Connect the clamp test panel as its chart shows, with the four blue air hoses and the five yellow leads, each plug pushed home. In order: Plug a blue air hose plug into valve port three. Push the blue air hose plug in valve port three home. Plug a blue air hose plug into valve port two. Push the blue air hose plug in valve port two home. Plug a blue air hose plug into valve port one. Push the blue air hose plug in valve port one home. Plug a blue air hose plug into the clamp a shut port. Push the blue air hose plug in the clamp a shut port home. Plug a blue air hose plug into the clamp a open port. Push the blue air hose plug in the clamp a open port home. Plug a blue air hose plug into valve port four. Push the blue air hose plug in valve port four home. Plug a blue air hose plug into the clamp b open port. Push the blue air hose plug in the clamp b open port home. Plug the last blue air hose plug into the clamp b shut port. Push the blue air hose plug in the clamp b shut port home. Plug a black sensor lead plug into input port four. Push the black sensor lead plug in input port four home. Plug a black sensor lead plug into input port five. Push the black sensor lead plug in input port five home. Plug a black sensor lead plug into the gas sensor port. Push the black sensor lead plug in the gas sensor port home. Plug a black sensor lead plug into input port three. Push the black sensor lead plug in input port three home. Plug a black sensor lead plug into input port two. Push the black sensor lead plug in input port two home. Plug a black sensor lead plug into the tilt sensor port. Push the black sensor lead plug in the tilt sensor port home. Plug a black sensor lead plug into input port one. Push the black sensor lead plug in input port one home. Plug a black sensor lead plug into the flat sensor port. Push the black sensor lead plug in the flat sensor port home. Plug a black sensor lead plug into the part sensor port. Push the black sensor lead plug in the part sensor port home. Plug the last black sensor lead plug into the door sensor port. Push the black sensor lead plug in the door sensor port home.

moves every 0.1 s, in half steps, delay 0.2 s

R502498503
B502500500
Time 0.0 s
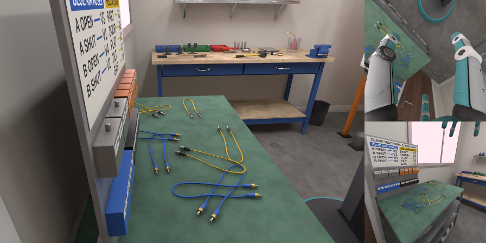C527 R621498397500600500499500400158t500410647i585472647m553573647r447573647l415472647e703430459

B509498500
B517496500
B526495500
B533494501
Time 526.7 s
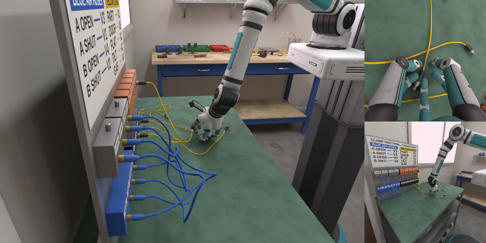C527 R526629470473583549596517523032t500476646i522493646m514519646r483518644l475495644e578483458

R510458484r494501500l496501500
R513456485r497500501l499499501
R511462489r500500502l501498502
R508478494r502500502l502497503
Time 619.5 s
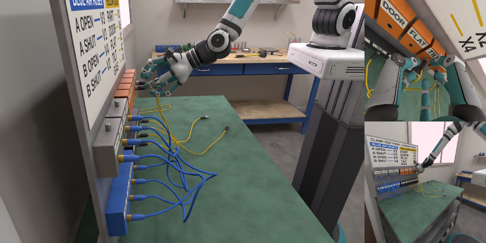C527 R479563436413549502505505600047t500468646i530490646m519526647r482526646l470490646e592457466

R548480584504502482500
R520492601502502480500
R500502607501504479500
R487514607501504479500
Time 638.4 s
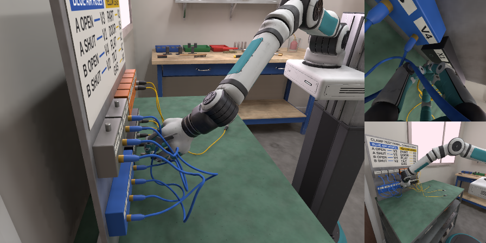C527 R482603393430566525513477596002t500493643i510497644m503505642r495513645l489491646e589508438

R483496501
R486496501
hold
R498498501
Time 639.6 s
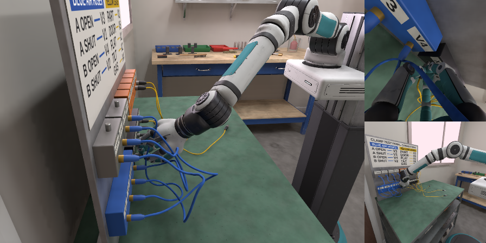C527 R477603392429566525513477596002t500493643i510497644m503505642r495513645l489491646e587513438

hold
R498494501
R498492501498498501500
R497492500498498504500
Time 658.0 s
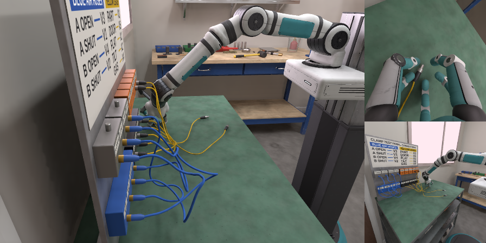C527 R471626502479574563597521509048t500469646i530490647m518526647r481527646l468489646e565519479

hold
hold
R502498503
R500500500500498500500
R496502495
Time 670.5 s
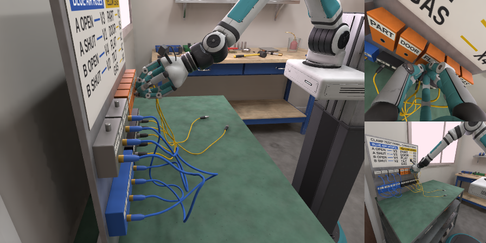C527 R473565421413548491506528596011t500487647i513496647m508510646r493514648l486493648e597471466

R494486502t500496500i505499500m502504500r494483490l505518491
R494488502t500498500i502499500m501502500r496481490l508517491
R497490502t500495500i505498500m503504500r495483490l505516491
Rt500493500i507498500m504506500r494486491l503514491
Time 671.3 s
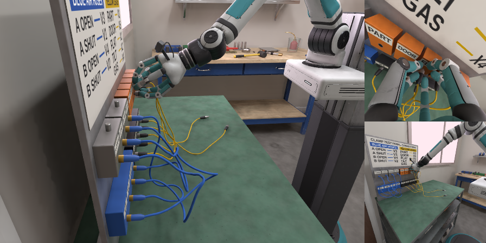C527 R471562421413548491506528596030t500477647i519494645m513518646r484518645l477495645e597470467

R514500505500498497500t500497500i513496503m502503501r496491496l502510496
R522506506i514496503r496492497l501509497
R517514505500498497500m501502500
R504524502t500502500i499500500m499498500r497500500l498501500
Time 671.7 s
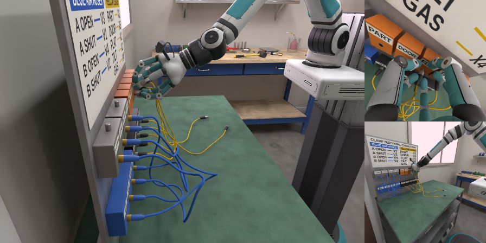C527 R472563421413548491505528596038t500473647i525492646m516522647r482519644l474496644e597470467

R501524502502498499500t500505500i494502499m497495499r499505502l497496502
R504516502t500505500m497495500r500507503l497494503
R505506503t500505500i494502500m497496500r501506502l498494502
Rt500505500i495501500m497496500l498496501
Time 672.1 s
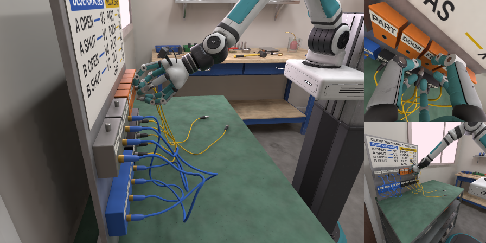C527 R474567421414550490504527596039t500473647i530490647m516522647r479521644l470496644e597471466

Rt500505500i495501500m497496500
Rt500505500i495502500m497496500
Rt500505500i495502500m497496500
Rt500505500i495502500m497496500
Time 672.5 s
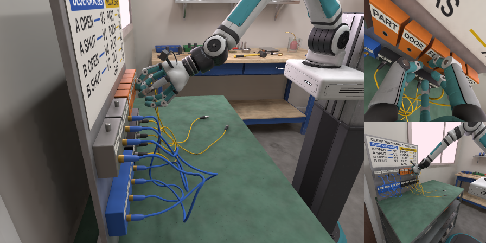C527 R474568421414550490504526596033t500480647i524492647m512517647r480526646l468490646e596471466

Rt500505500i495502500m497496500
Rt500505500i495502500m496495500
Rt500505500i495502500m496495500
Rt500505500i494502500m496495500
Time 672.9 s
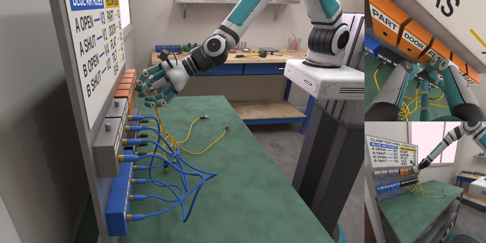C527 R474568421414550490504527596026t500485647i519494647m509512647r480527646l468490647e596471466

Rt500505500i494502499m496494500
Rt500505500i494502499m496494501
R500496503t500505499i493502499
R497496502t500504499
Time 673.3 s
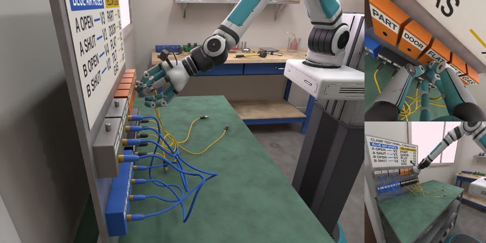C527 R474568421414550490504527596018t500491647i513496647m505508648r480527646l468490647e596471466

R494498502i491502501
R494498502t500505498i489503499m497493497r502498500l504501499
R492498503t500513492i481506487m489482489r509488494l515505494
R492500503t500503498i492502497m499496499r501499500l502501500
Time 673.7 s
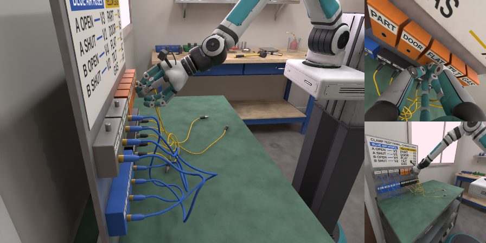C527 R473568421414550490504527596015t500493648i512497650m503506650r480527646l468490647e596472466

R492500503t500502499i493501498r501498501l502501501
R492500503r499501503l499500503
R490500503
R487500503r503497501l504501501
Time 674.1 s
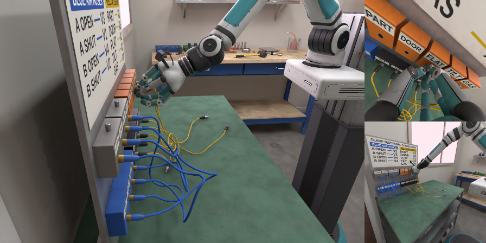C527 R472569421414550490504526596011t500494647i510499651m500507650r484522645l474492645e595473466

Rr503496500l505501500
R490502503m503495499r503496500l505501500
R490504503r503495500l506502500
Rr503496500l505502500
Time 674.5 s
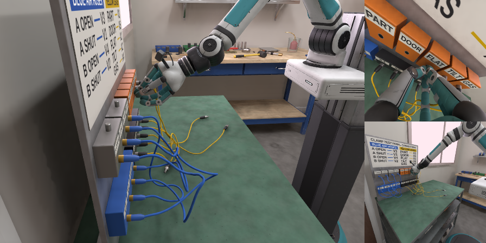C527 R471569421414550490504526596010t500494648i508500651m499508650r485520647l476492647e594473466

Rr503496500l505502500
Rr504495499l506502499
Rr504495499l506502500
Rr504494499l505502500
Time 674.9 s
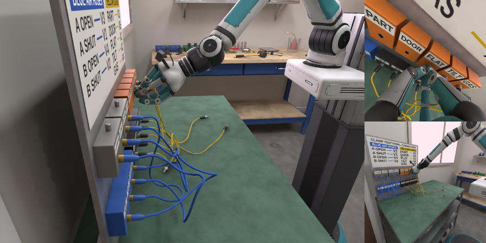C527 R471569421414549490504526596007t500494648i508500651m499508650r488516647l482494647e594473466

Rr505494499l505502500
Rr505493499l507502499
Rr506493498l507502499
Rr507492497l509502500
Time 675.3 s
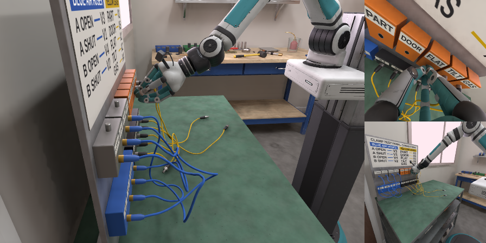C527 R471569421414549490504526596005t500494648i508500651m499507650r489514649l487496648e594473466

R492500503r509490499l509503500
R500496503
R504492502t500511494i480504490m493484492r513485488l520506489
R506490501t500518489i470507482m487476484r519477478l529508480
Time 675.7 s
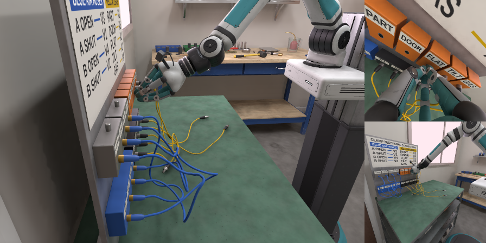C527 R472569421414550490504526596004t500493648i509500651m500507650r490512651l489497651e594473466

R507490502t500523484i462510474m482470476r522472470l535510473
Rt500521485i463510475m483472477r521475475l534510474
R507496502t500513490i474506483m491482487r517482482l524508482
Rt500497497i495500494m503499496r506497492l505502492
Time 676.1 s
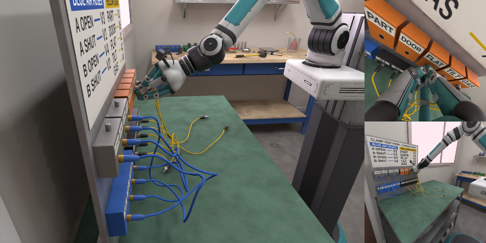C527 R472568421414550490504527596000t500494648i508499651m499504648r490508649l491497651e595472466

Rt500487499i508495496m513512499r499508497l491498496
Rt500487500i510495496m513514499r498509499l487497499
Rt500489501i510496497m514516502l492498498
Ri507498499m507508501
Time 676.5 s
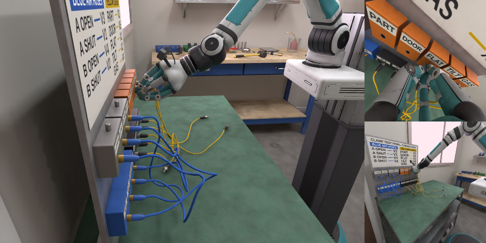C527 R473568421414550490504526596003t500490645i511498650m500504647r489509646l488495648e596472466

Rl499500499
Rr500501500l499500500
R507494502t500496500i504499500m502503499r498503500l496499500
R512492503t500494500i506498500m504505500r497505500l494498500
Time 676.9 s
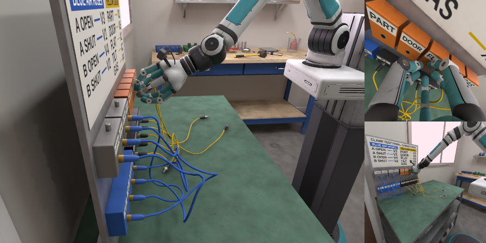C527 R473568421414550490504526596026t500479646i520494647m512517647r487517647l481494646e596472466

R512492503
hold
hold
hold
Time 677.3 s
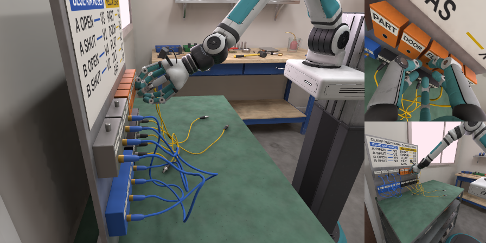C527 R474567421414550490504527596035t500474646i524492647m515520647r485520647l476492646e597471467

R522492508
R544484511
R559480510498500501500
R565486508t500498500i501499500m501501499r499501499l498499500
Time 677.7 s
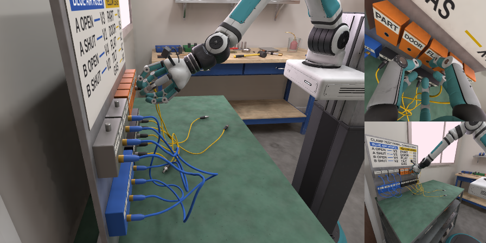C527 R477566422414550490504527596038t500473646i526492647m516522647r484522647l475492646e598470467

R568496503500500497500t500495500i505498500m503504499r497504499l495498500
R570504499501500494500t500494500i506498500m503505500r496505500l494498500
R575522492501500489500m503504500
R580538488502502486500
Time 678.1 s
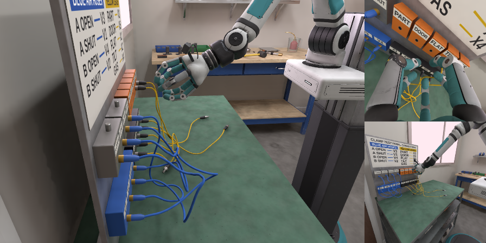C527 R489564423414550490504527596040t500471646i527491647m516522646r484522646l473491646e606463469

R576550484502502483500i501500500m501501500
R570556483502500480500
R562558482501500482500
R554556481500500484500
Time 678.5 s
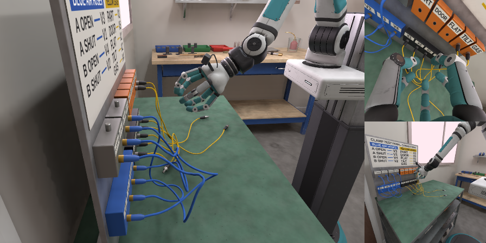C527 R508574419420560491508525597050t500467647i532490647m519526646r481526647l469490646e612461468

R550560479502500486500
R545562480502500486500
R540560479501500489500
R532556480501500492500
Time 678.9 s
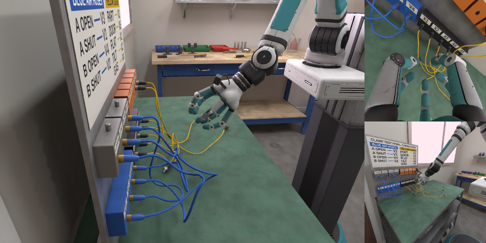C527 R519587415428569492511523597050t500467647i532490647m519526646r481526647l468490646e611463463

R525550483499500493500
R519540488499500493500
R511524494
R504508499
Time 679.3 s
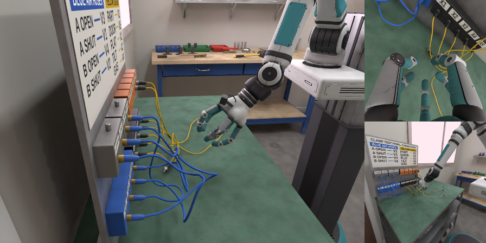C527 R525600410432573493512521597050t500467647i532490647m519526646r481526647l468490646e608468456

hold
R502498503
hold
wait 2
R511496524500492500500
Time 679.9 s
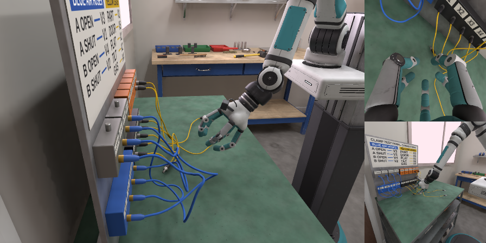C527 R526602410433574492512521597050t500467647i532490647m519526646r481526647l468490646e607470454

R521496550500486500500
R525494564500480500500
R523496571500478500500
R520498574500478500500
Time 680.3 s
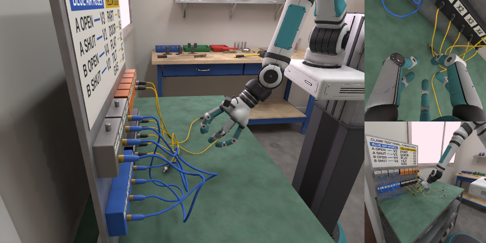C527 R529602416434574488506521598050t500467647i532490647m519526646r481526647l468490646e608468457

R515496572500476500500
R510496571500476500500
R507496571500476500500
R503496569500474500500
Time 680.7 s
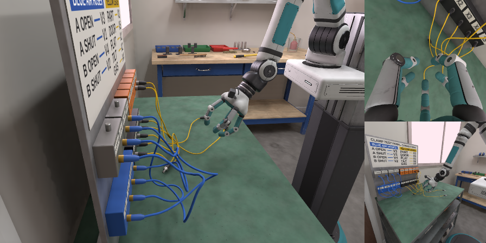C527 R532601431437574476488521597050t500467647i532490647m519526646r481526647l468490646e608463468

R499498567500472500500
R495500568500474500500
R492500567500474500500
R486500567500472500500
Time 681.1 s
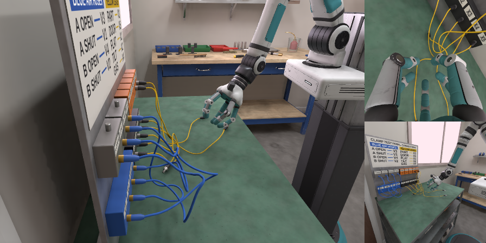C527 R532601446443574465470521593050t500467647i532490647m519526646r481526647l468490646e605460479

R481502566500470500500
R474502564500470500500
R467500564500470500500
R461500564500470500500
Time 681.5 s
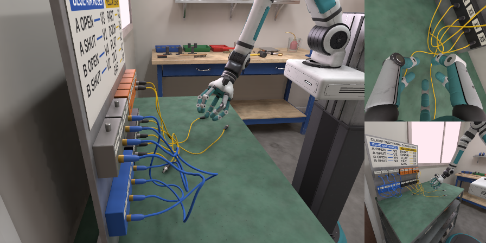C527 R528602460451574454451521585050t500467647i532490647m519526646r481526647l468490646e601462491

R457500562500470500500
R455500556500474500500
R460502546500478500500
R472502532501484502500
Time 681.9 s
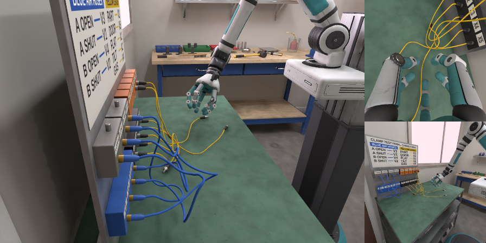C527 R519602473463574444434521572050t500467647i532490647m519526646r481526647l468490646e594466502

R488500517
R498498507
R501498502500500500500
hold
